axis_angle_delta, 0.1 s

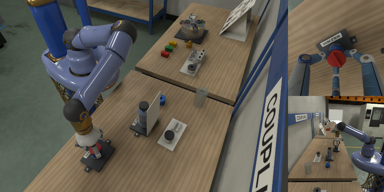R 459 -248 74, 2 0 -100, 70 72 1, 44, tips 0 -28 146, 27 17 147, -26 15 146. Base. Camera 843 -350 783, -45 48 -75, 74 68 -1

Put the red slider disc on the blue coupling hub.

position: 0.0 0.0 -0.3; rotation: 0.42 -0.91 0.02 0.1; gripper: 2.9; thumb: 0.0 0.9 -0.3; index: -1.2 -0.6 -0.4; middle: 1.2 -0.4 -0.4
base: 0.0 0.0 0.0
